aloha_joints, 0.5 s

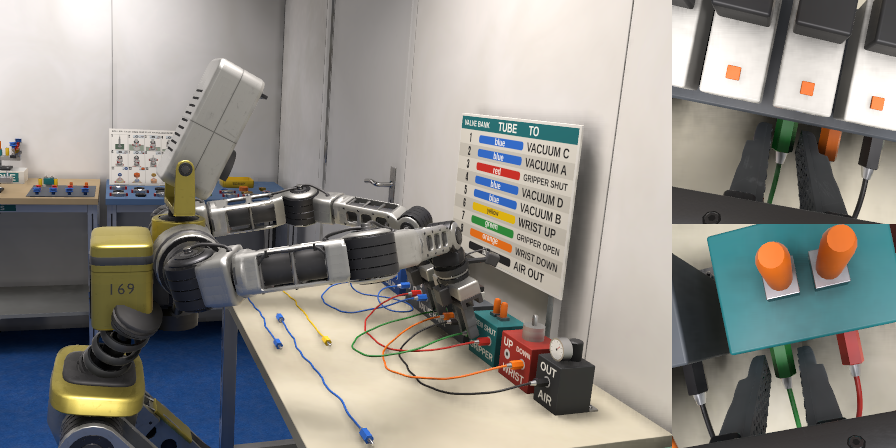R joints 106 30 -106 76 -90 71 -134, 608 -172 56, 37 0 -93, 1 -100 0, 23. L joints 102 -4 -101 49 -91 76 -127, 607 -35 56, 36 0 -93, -2 -100 -1, 21. Torso joints 240. Base. Camera -87 -1348 521, 31 93 -19, 95 -31 6
[1.774, -0.076, -1.757, 0.857, -1.589, 1.334, -2.210, 0.19, 1.857, 0.527, -1.852, 1.325, -1.571, 1.231, -2.338, 0.21, 0.240, 0.000, 0.000, 0.000]

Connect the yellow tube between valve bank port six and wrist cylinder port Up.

[1.811, -0.029, -1.748, 0.942, -1.580, 1.361, -2.168, 0.19, 1.903, 0.538, -1.862, 1.369, -1.553, 1.257, -2.297, 0.19, 0.240, 0.000, 0.000, 0.000]
